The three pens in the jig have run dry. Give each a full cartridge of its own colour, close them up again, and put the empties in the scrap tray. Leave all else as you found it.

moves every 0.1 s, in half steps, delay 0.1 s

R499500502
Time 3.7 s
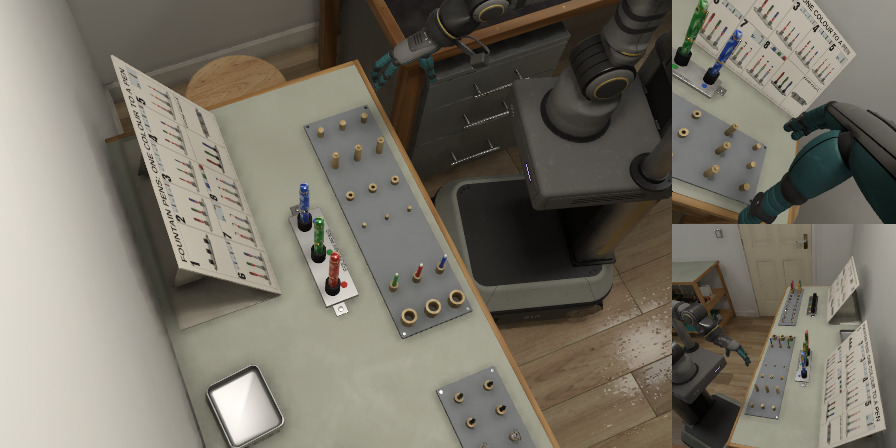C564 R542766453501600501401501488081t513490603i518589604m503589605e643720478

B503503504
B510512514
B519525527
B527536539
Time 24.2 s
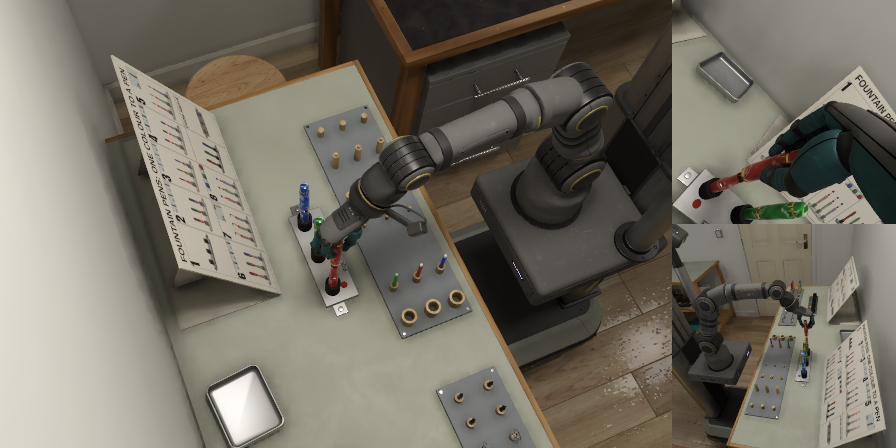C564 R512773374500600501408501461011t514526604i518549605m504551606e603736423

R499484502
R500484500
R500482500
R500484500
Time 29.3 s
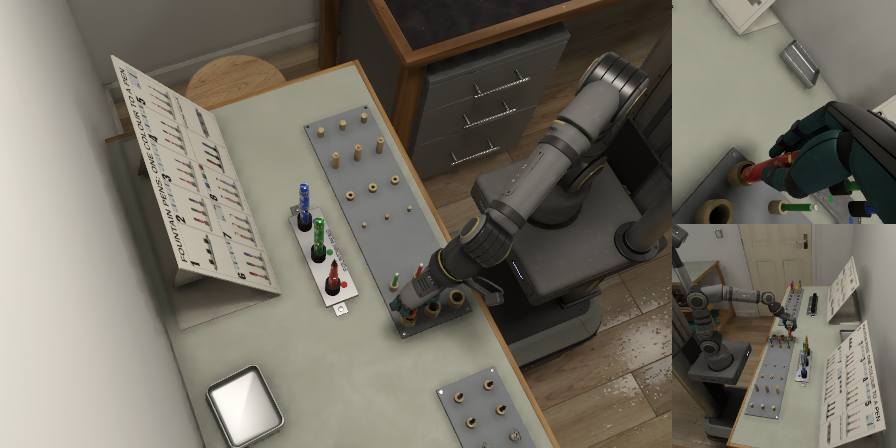C564 R546801359503600508408506461010t514527604i518548605m503551605e617733427

hold
R499496502t499506499i500499500m500496499
R499492502
R498490501
Ri500498499m501495498
R496496499
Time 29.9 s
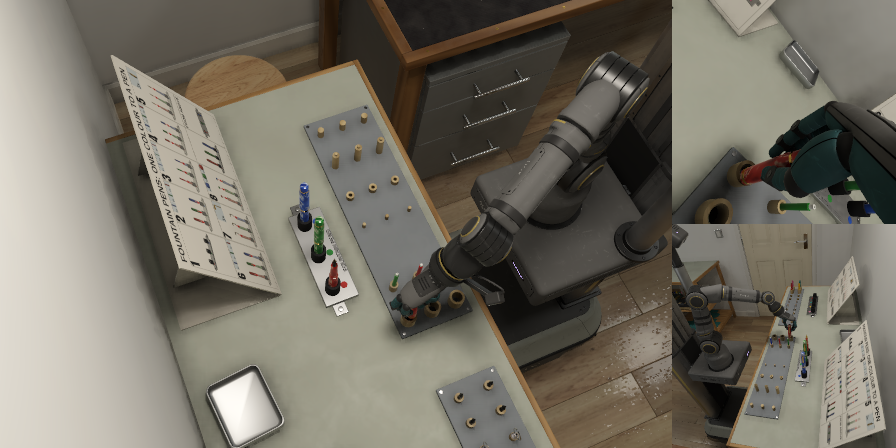C564 R546801359503600508408506461011t513527604i518549605m503551606e617733427

hold
hold
hold
hold
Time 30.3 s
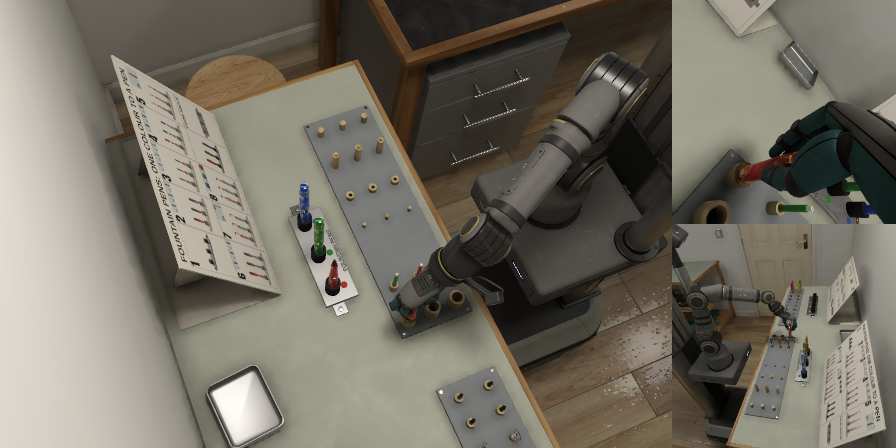C564 R546800359503600508408506461011t513527604i518549605m504551606e617733427

R498500501
R495502503
R495506503
R498508501
R498508499
R498508499
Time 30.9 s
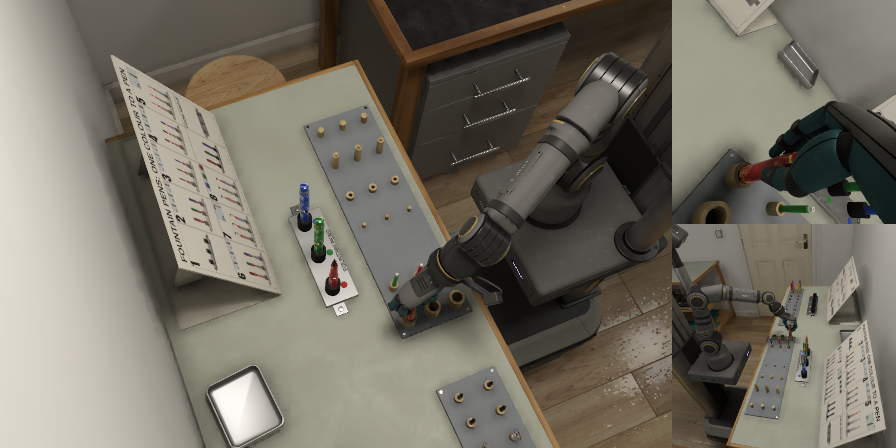C564 R546801359503600507408506461011t513527604i518549605m504551606e616733426

R500508500
R500508500
R500510500
R498498501t499508498i500498500m500494498
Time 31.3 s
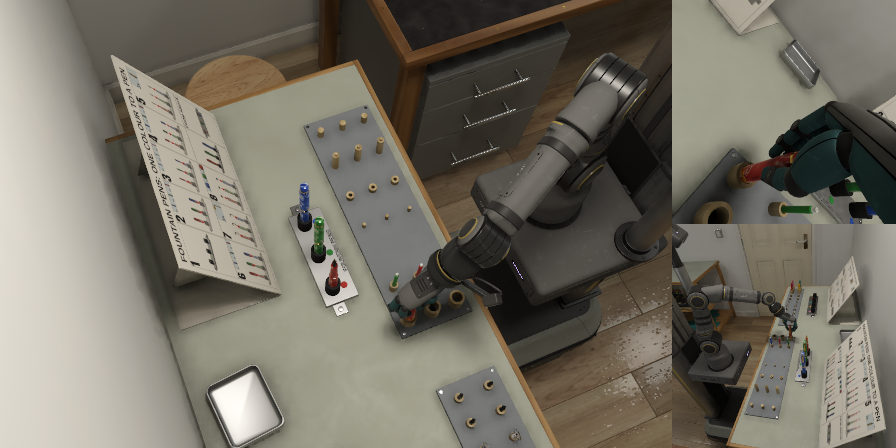C564 R546802359503600507408506461010t513527604i518548605m504551606e616733426

R499498502
hold
hold
hold
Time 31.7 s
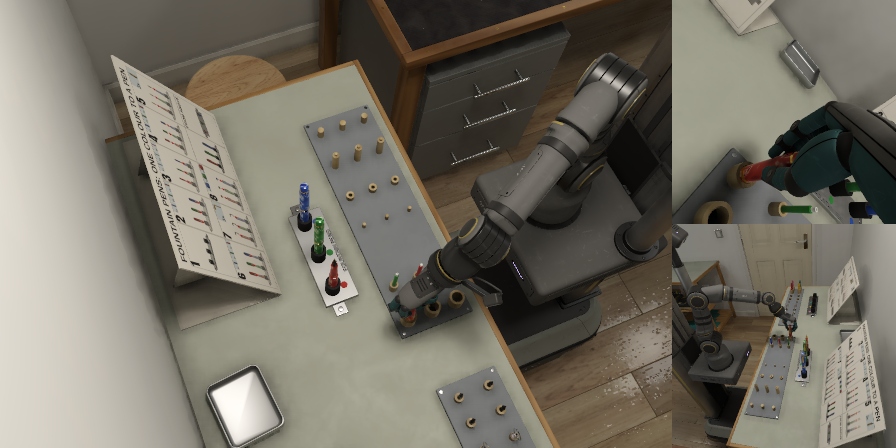C564 R546802359503600508408506461010t513527604i518548605m503551606e616733426

hold
R499486502t500506498
R499470502
R500444500
R499426502
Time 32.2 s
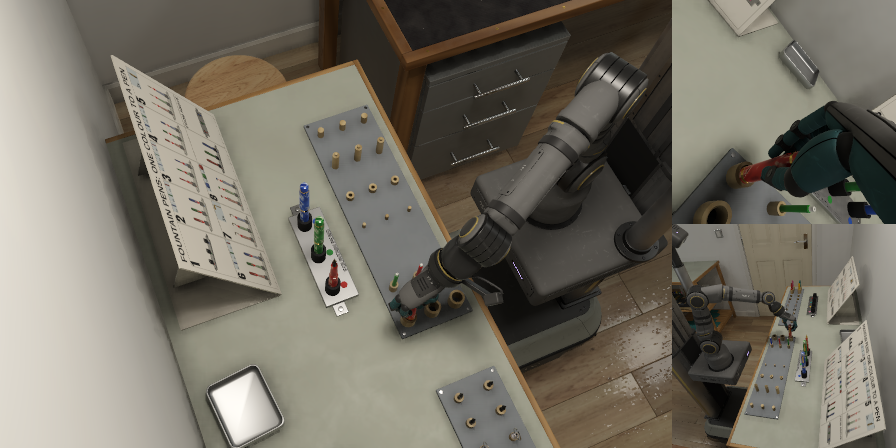C564 R546800359503600508408506461010t513527604i518548605m503551606e617733427

R496418507
R491422516
R484438533
R477454549
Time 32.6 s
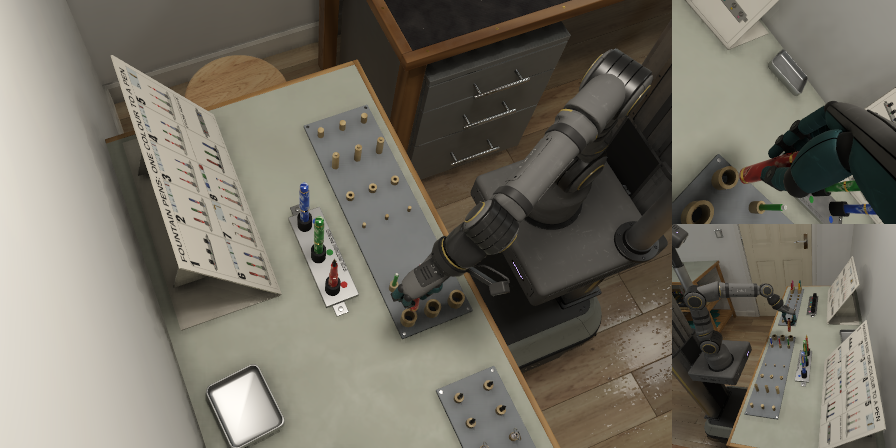C564 R546789360503600507408506461010t514527604i518548605m503551606e618732428

R471472568502500501500
R467484582
R465492588501500502500
R464496591501500502500
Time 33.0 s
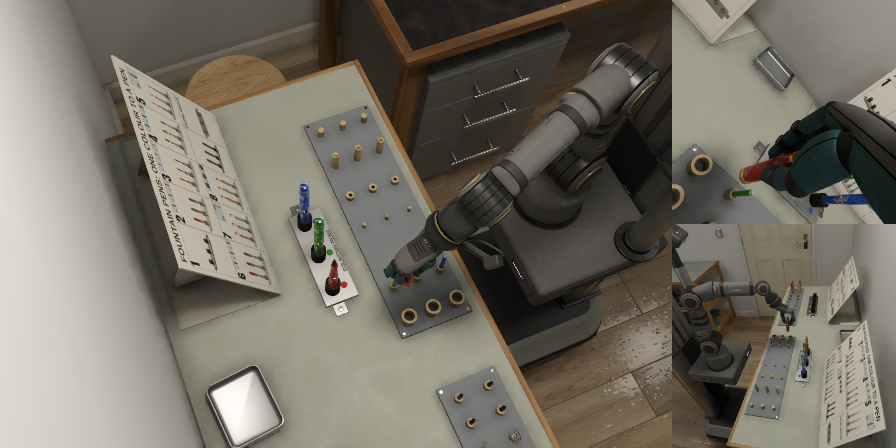C564 R542783369503600508408506461010t514527604i518548605m503551606e621732431

R462498591
R459498592t499508497
R460500588502500501500t499507498
R460500588504500501500t499506498
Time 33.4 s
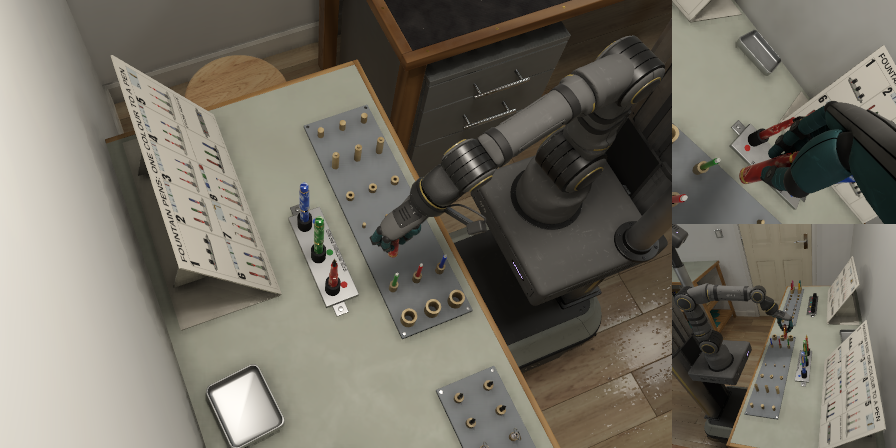C564 R536782383502600508408505461010t514527604i518548605m503551606e624732434

R463500587
R466500590503500503500t499507498i499498499m501494497
R468500593t499506498
R468500593
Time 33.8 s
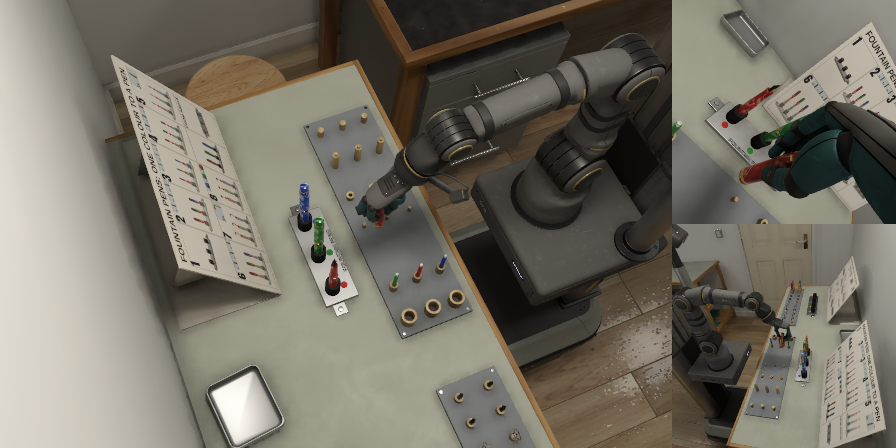C564 R530782397501600510408505461010t514527604i518548605m503551606e625732436

R463502593
R459504592t499508498
R457506592t499510497i500498499
R458506590i500497499
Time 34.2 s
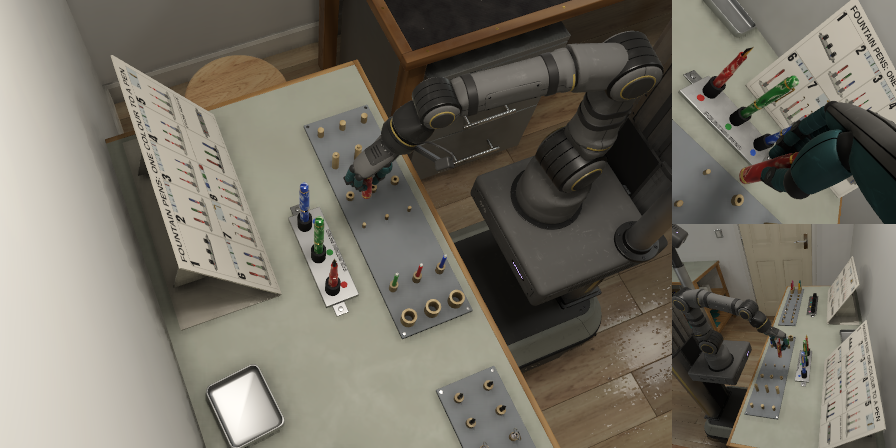C564 R525783411500600510408504461010t513526604i517548605m504550605e624732436

R459504588
R459504586
R459504586
R458504583
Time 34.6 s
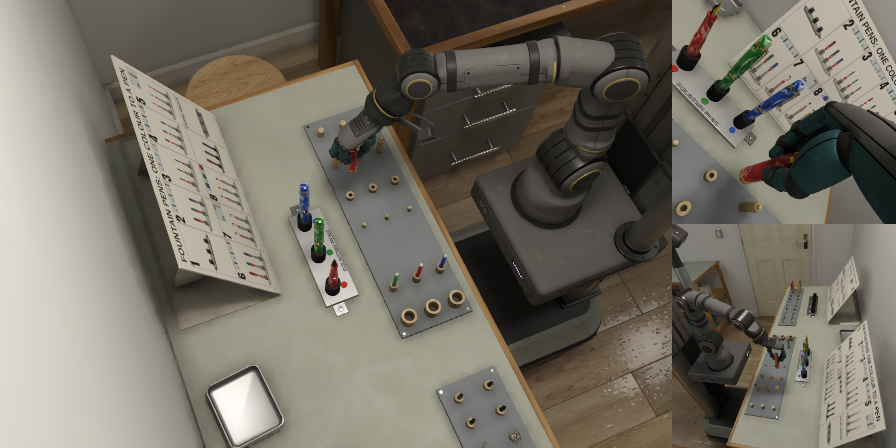C564 R518783425501599510408504461010t513527604i517548605m504551606e619732435

R457506585
R455510585
R455514585
R458520581
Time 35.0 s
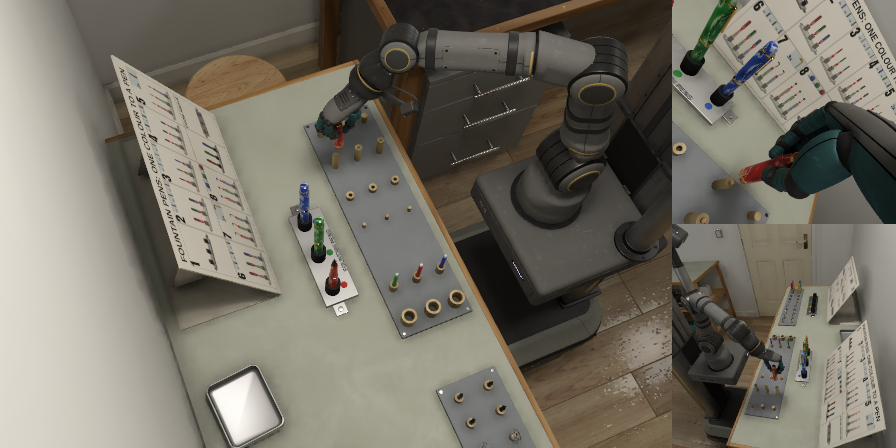C564 R512784438501599510408504461010t513527604i517548605m504551606e611733434

R465530573
R472540565
R478546550
R484546537
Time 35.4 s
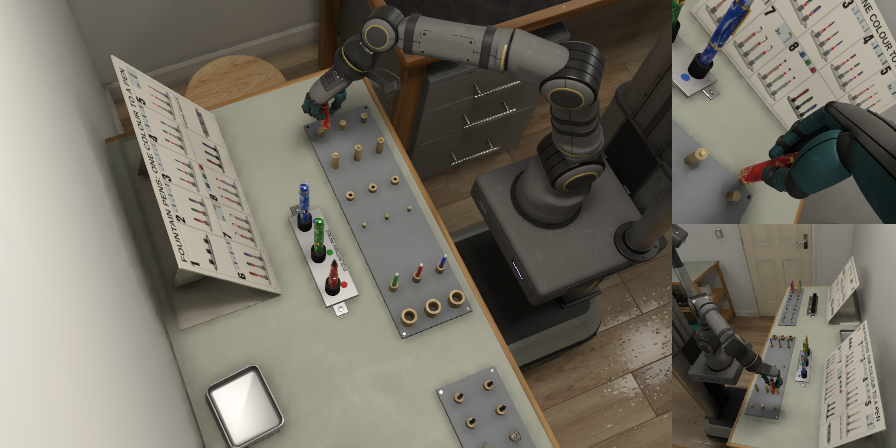C564 R506788450501599510408504461010t513527604i517548605m504551606e602735433

R489540524t500506499i500499500
R493532515
R495520509i500499500
hold
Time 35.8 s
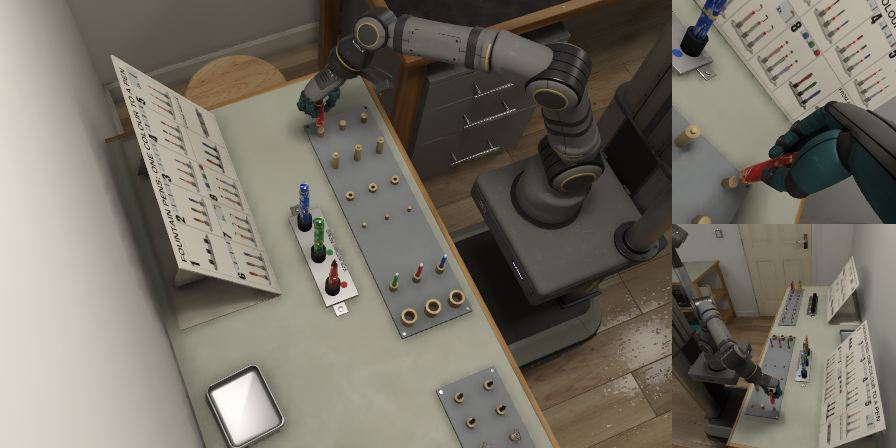C564 R504795455500599510408504461010t513526604i518548605m504551605e598737434

hold
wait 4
R499498498
hold
hold
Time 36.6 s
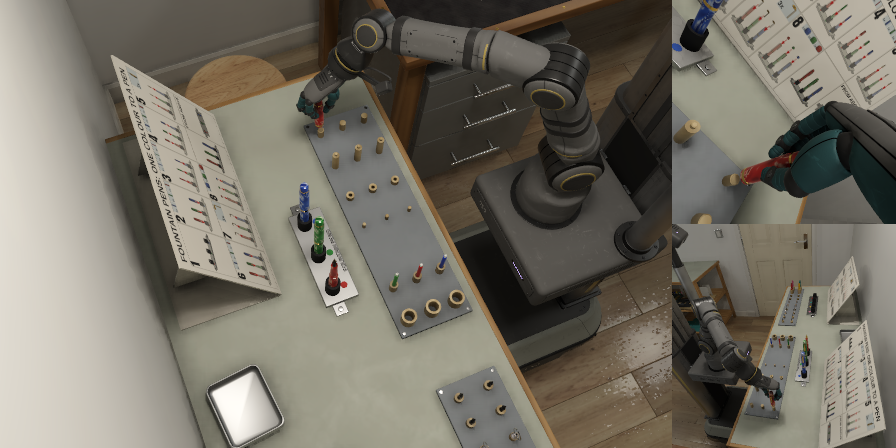C564 R504796456500599510408504461010t513526604i518548605m504551605e597737434

hold
R500500500
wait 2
R502506501
R502512501498500501500
R503518503
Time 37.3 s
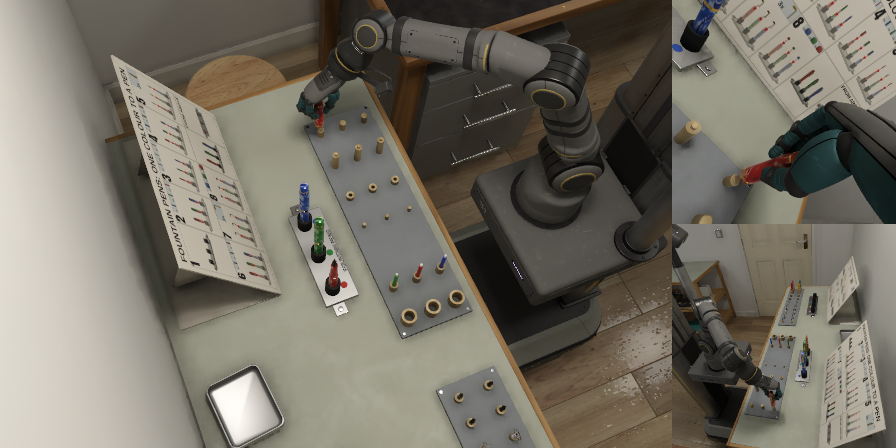C564 R504797456500599510408504461010t513526604i518548605m504551605e597737434

R503520505496500501500
R502520507496500501500
R502520507
hold
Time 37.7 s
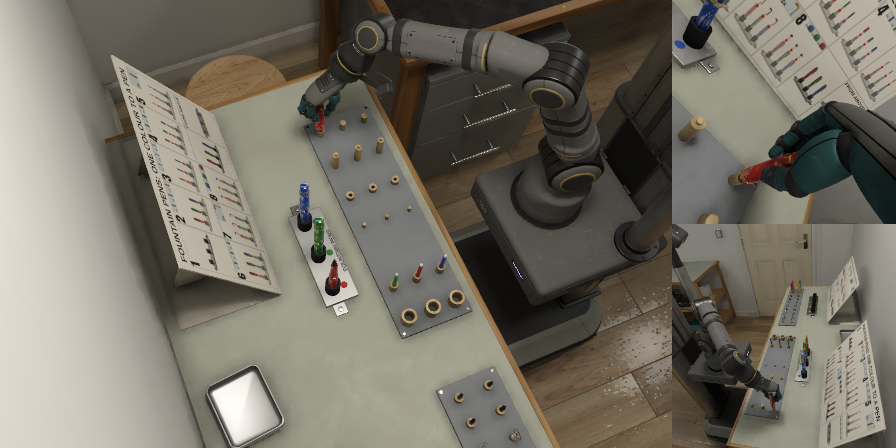C564 R504800456499600508408503461010t513526604i518548605m504551605e597737434

R499508502498500499500
hold
hold
R500500500
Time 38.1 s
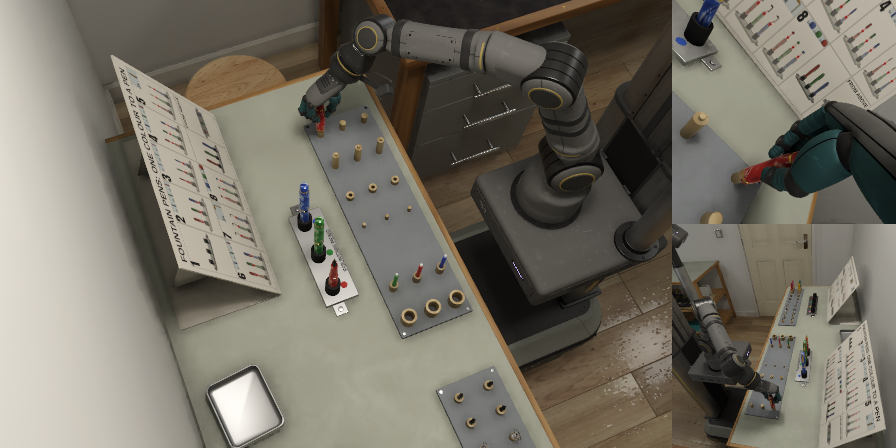C564 R504801456500600507408502461010t513526604i518548605m504551605e597737435

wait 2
R498500499
R497500497
R497502497t501507498m500495498
R497506495
R499508498
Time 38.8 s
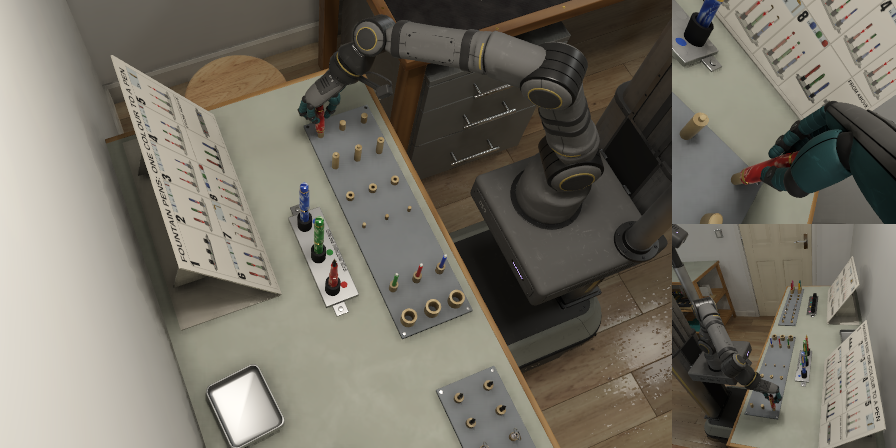C564 R504801456500600507408502461010t514526604i518548605m504551605e596737435

R498508499
R498508499
R498508499
R498510499
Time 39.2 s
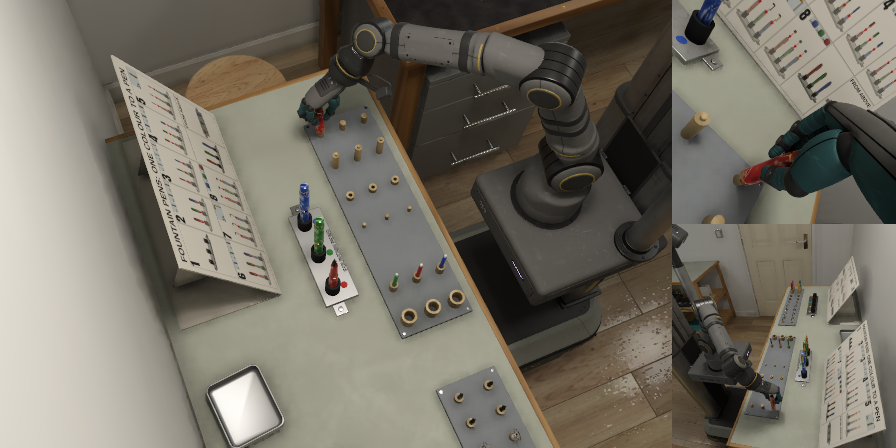C564 R504803456500600507408502461010t514527604i518548605m504551606e596738435

R500510500
R500510500
R501510498
R500510500
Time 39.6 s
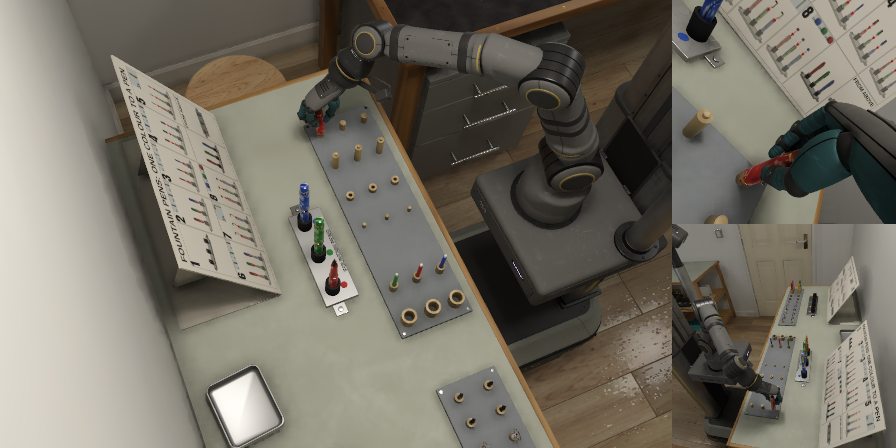C564 R504804456500600507408502461010t514527604i518548605m504551606e596738435

R502510501
R502508501t499506498m500495498
R500508500
R498508499
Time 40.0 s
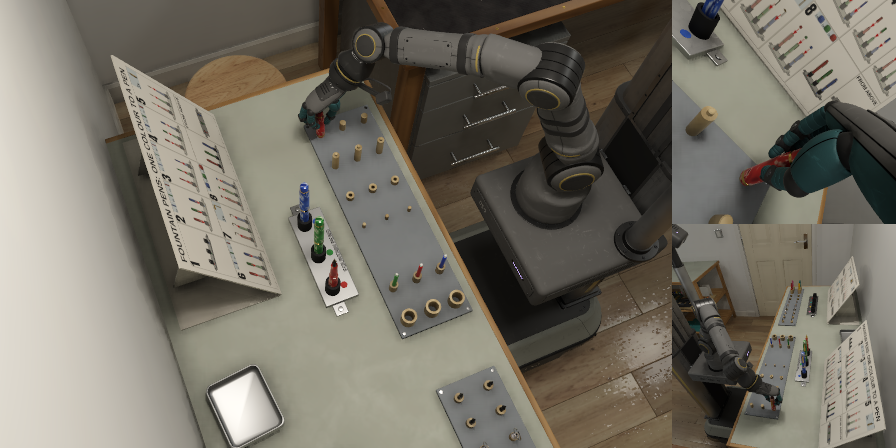C564 R504806456500600507408502461010t514527604i518548605m503551605e596738435

R498510499
R498510499
R499508502
R499506502
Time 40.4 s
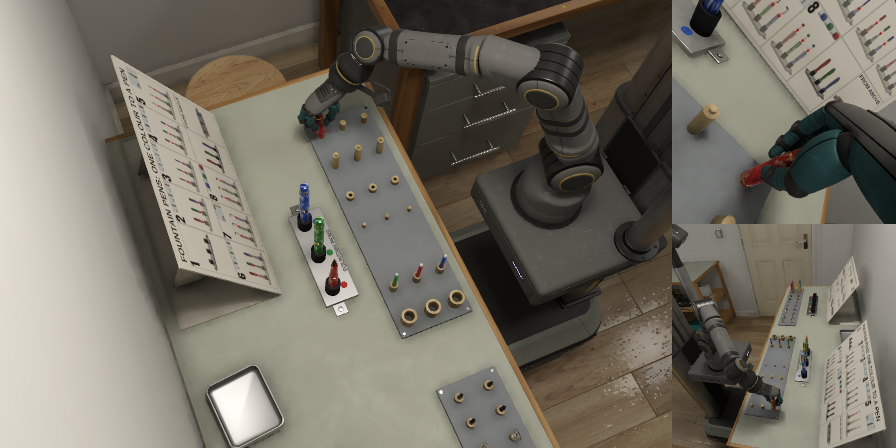C564 R504807456500600507408502461010t514527604i518548605m503551605e595738435

R498498499t498507498i500497499
hold
Ri500498499
Rm500494498
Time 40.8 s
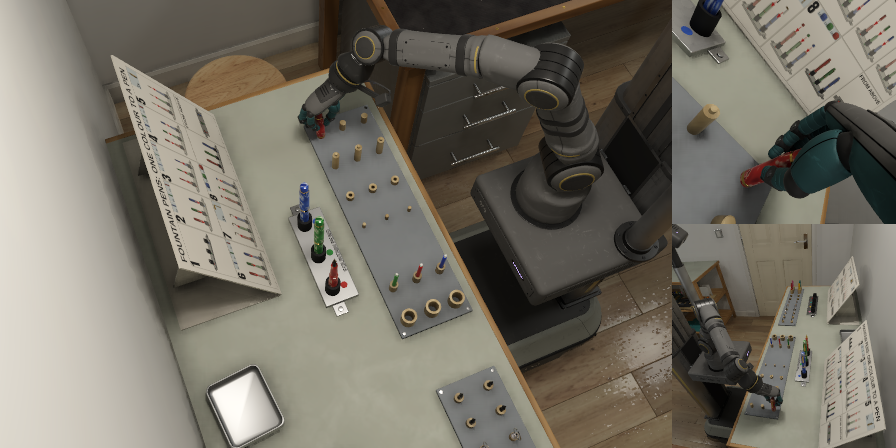C564 R504807456500600507408503461010t514527604i518548605m503551605e595738435

R500500500
hold
Rt499504499i500499500m500497499
Rt500501500i500500501m501500500
Rt500499500i500501500m500501500
Rt500498500i500502500m500502500
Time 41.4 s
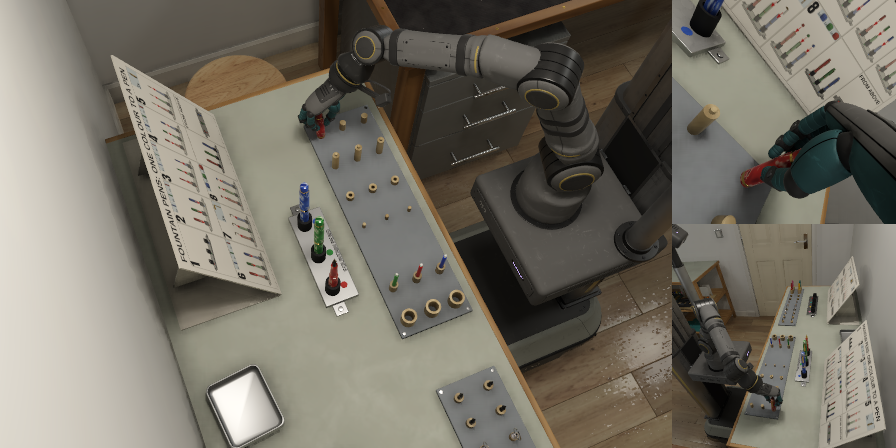C564 R504807456500600507408502461011t514526604i518548605m503551606e595738435

Rt500498500i500503500m500502500
Rt500497500i500503500m500503500
Rt500492500i500510500m500509499
Rt499488500i500514500m500512499
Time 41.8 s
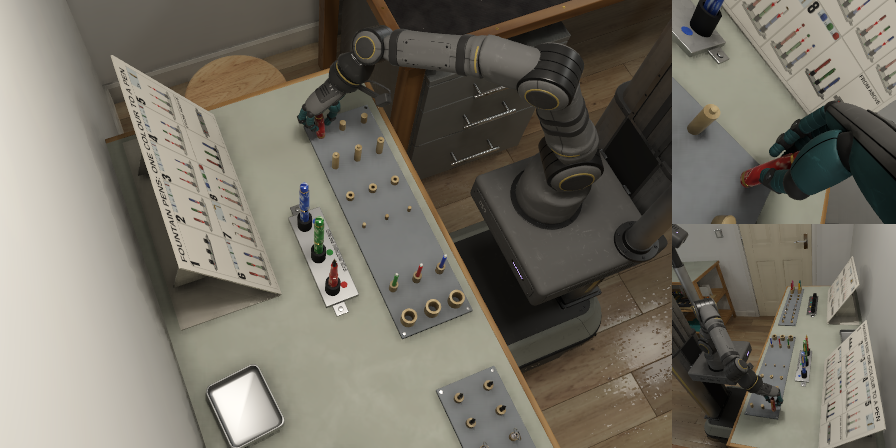C564 R504807456500600507408502461016t514524604i518551605m503554606e595738435

Rt499492500i500512500
hold
hold
hold
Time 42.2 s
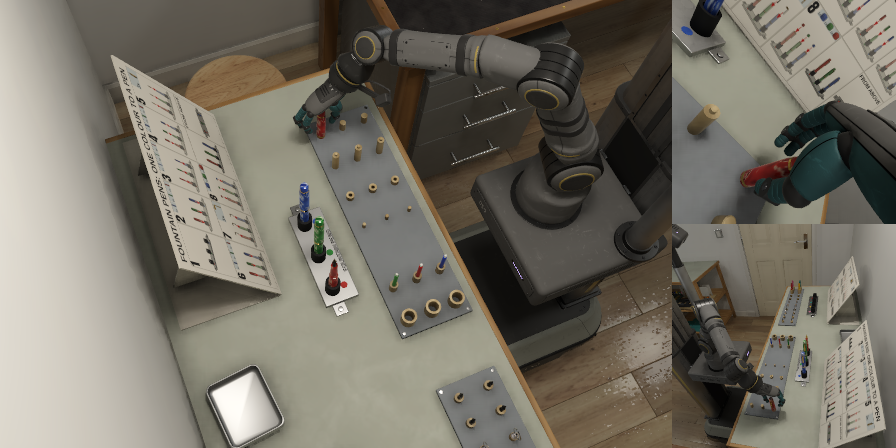C564 R504807456500600507408502461038t513514604i518564605m503565605e595738435

hold
hold
R498494499
R499482502
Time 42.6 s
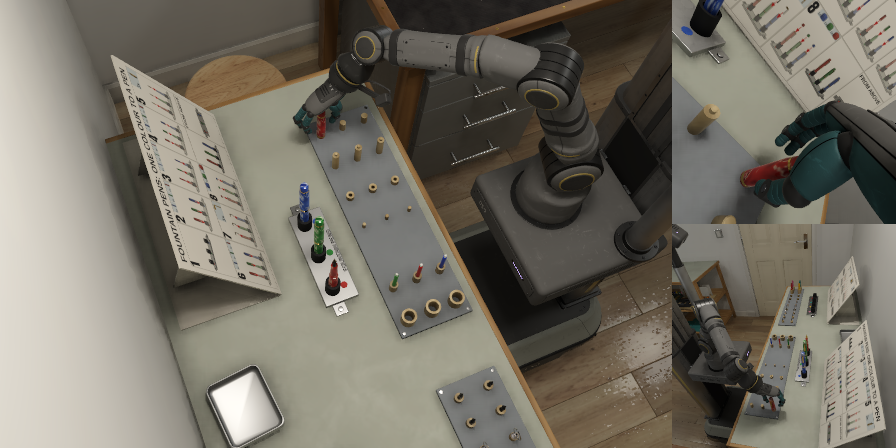C564 R504807456500600507408502461039t513514604i518565605m503565605e595738435

R499464502
R501444502
R502430501
R503422497498500499500
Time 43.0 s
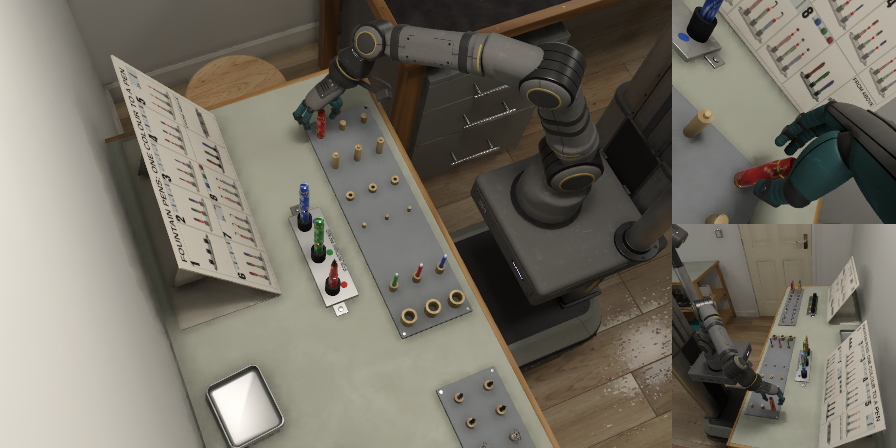C564 R504803456500600507408502461039t513514604i518565605m503566605e596737435

R504418493496500499500
R503418490494500500500
R503422490492500500500
R503434490
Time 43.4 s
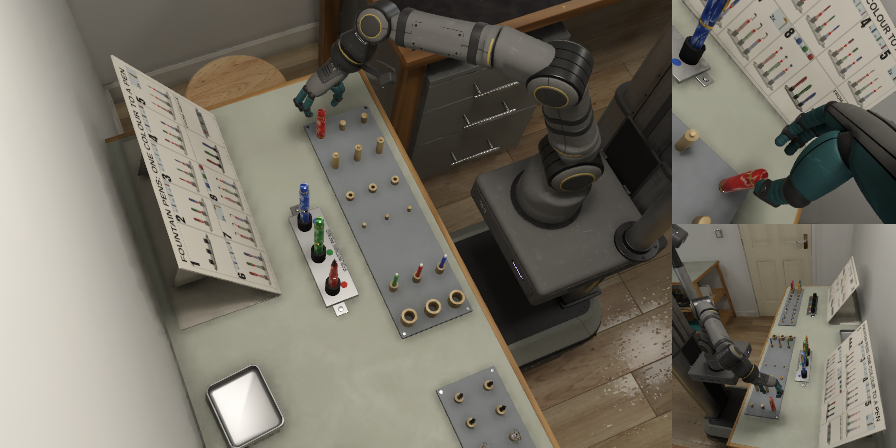C564 R505790455500600505408502461039t513514604i518565605m503566605e599736435

R504450495494500498500
R501464496496500499500
R501476498
hold
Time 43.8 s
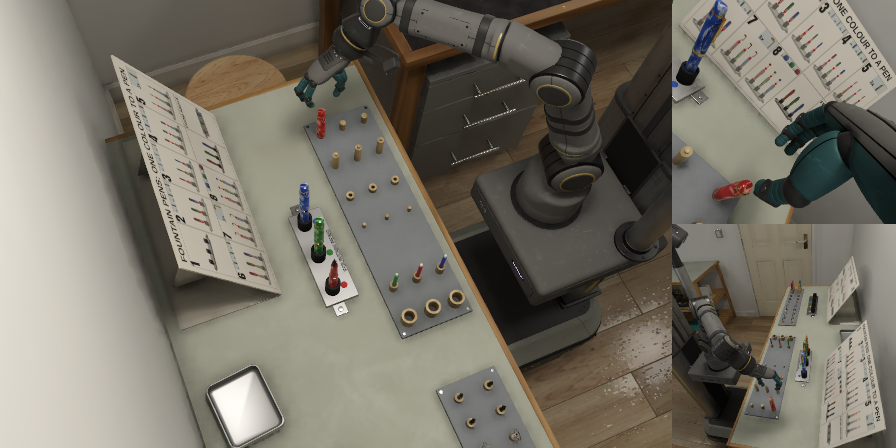C564 R506781454500600502408501461039t513514604i518565605m503566605e600736435

hold
R498498499
hold
hold
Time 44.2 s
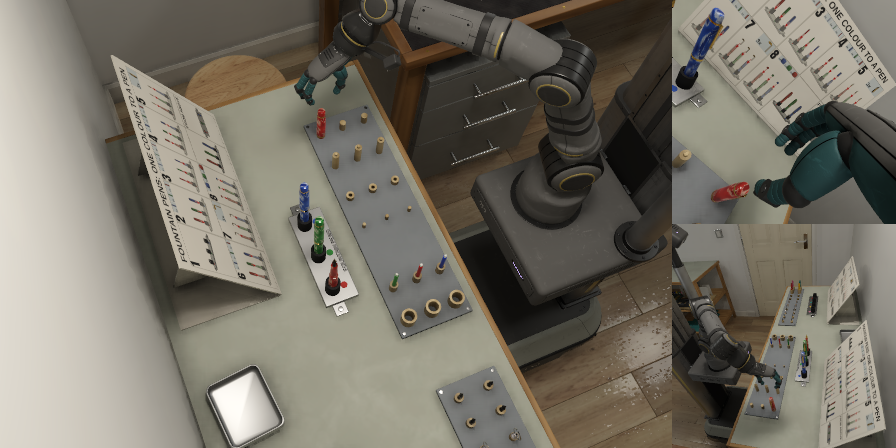C564 R505780454500600502408501461039t513514604i518565605m503566605e600736435

hold
Rt500499500i500501500
Rt500495501i499507501m501492496
Rt500487501i497515501m501481485
Rt500480500i496520499m501475470
Rt500481498i496516497m501482466
Rm501490477
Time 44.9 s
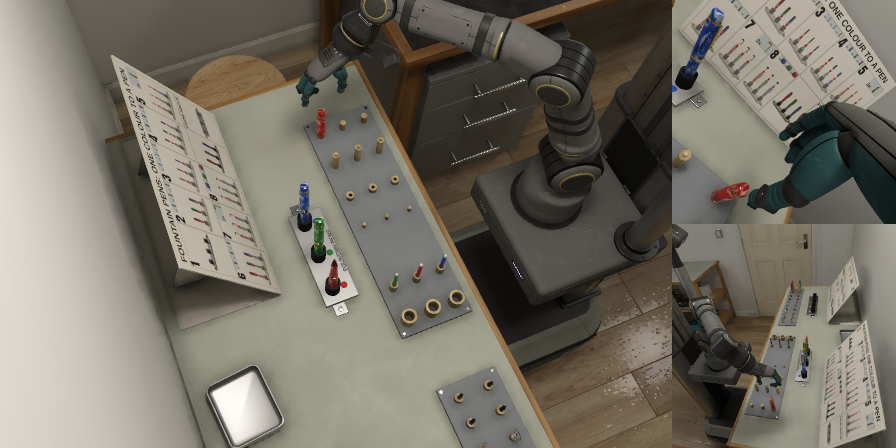C564 R505780454500600502408501461049t513501605i515580606m504546589e600736435

Rm501497491
Rm501499494
hold
Rm500500497
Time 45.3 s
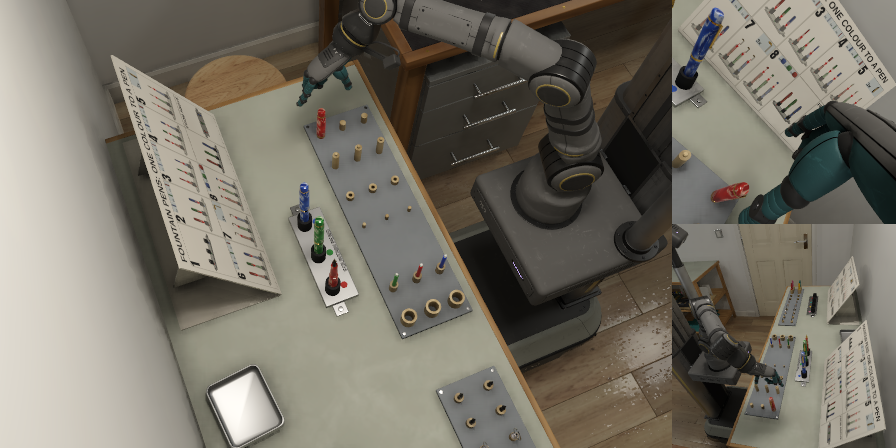C564 R505780454500600502408501461059t513490603i513585605m505537566e600736435

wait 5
Rt502507501i504503499m500499501
Rt502512503i503498501m499501503
Rt502512502i503498501m499501503
Rt502511502i503498501m499501503
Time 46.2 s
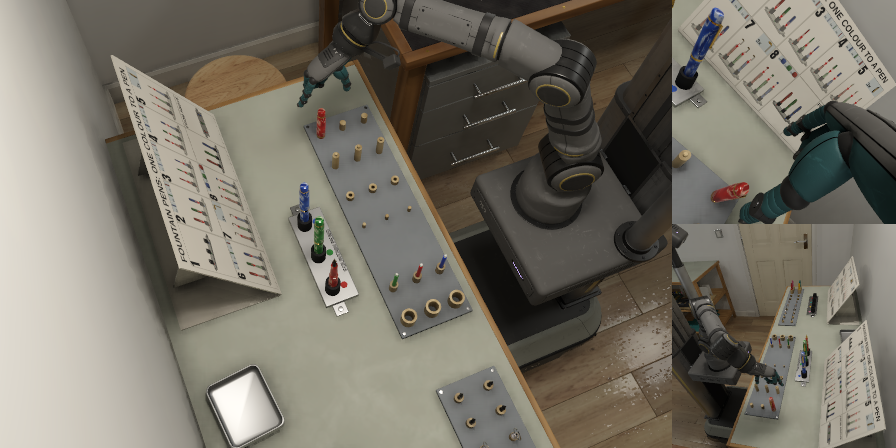C564 R505780454500600502408501461053t514495604i516585606m505536564e600736435

Rt501508501i502498501m500501503
Rt501507500m500501503
Ri501498500m500501503
Ri500498500m500502503
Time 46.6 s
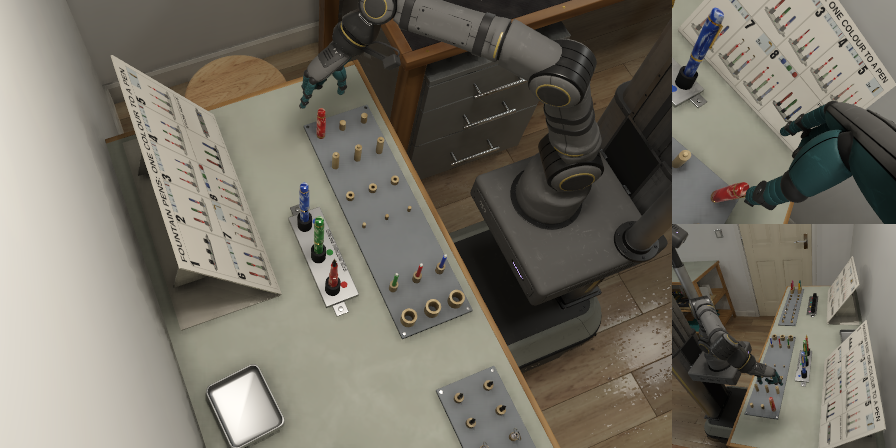C564 R505780454500600502408501461041t515507606i518582607m504538568e600736435

Rt500502500i500497501m500502503
Rt501502500i500495501m500502503
Rt500502500i500496501m500502503
Ri500500499m500502503
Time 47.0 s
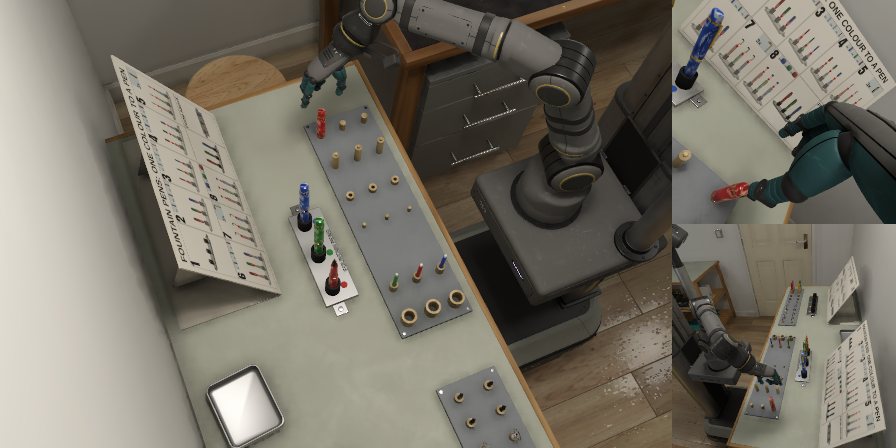C564 R505780454500600502408501461037t516510606i518578607m504540571e600736435

Rt500502500i500501500m500502503
Ri500500499m500502503
R501500498t497495499i495503498m501496492
R504500487498500499500t497500499i495497498m501494487
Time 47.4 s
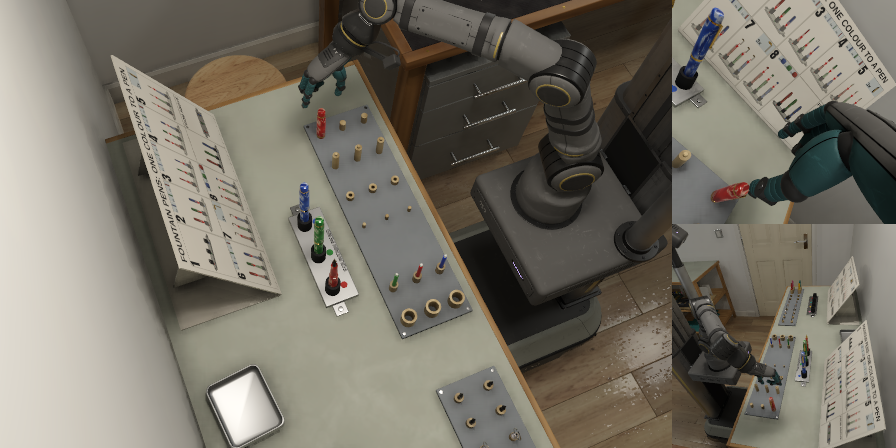C564 R505780454500600502408501461035t516512606i518577607m504542575e600736435

R509500471496500499500t497505499i495493499
R517500451492500498500t499503499i498489499
R524500434491500495500t499503500i499489500
R528500423489500495500t500501500i500499500
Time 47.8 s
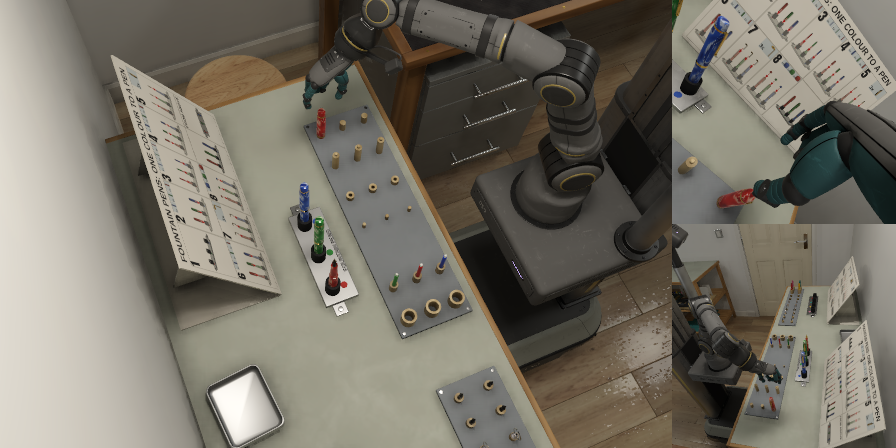C564 R507780450501600500408501461027t513513605i513570605m505537563e602735435

R530500417489500495500t500507499i500497500m500500499
R532498416489500495500t500502500i500496500m500501500
R534496416489500495500t500501500m500500499
R536496415489500495500i500498500m500500501
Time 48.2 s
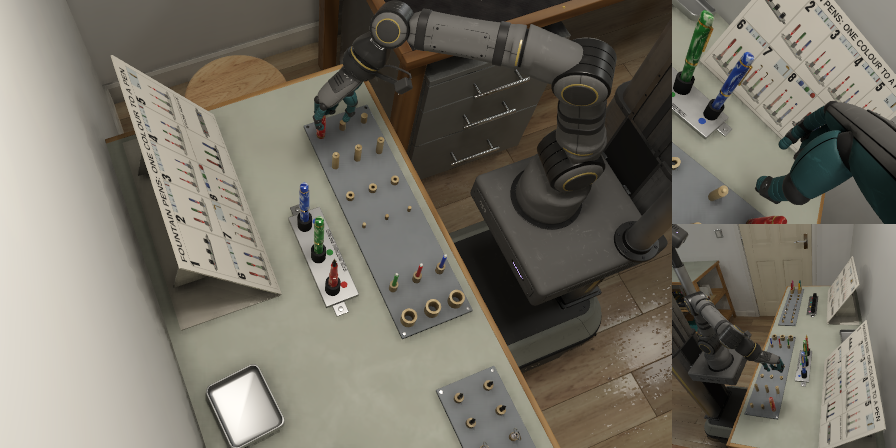C564 R511780438503600494408501461021t513517604i512565605m505537562e608734434

R534496416489500495500
R535498414489500495500
R534498416489500495500
R533498414489500495500
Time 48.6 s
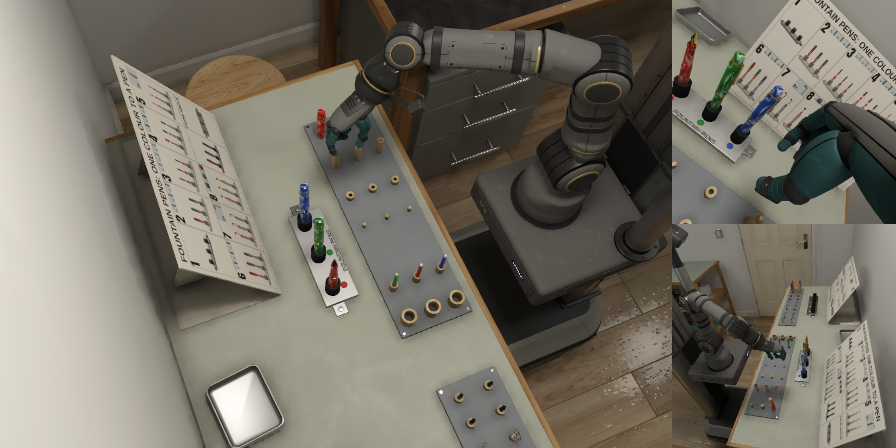C564 R517779424506599489408501461020t513517604i513563605m505537563e615732434

R529496413489500496500
R529494413489500496500
R529494413489498495500
R522496413489498495500
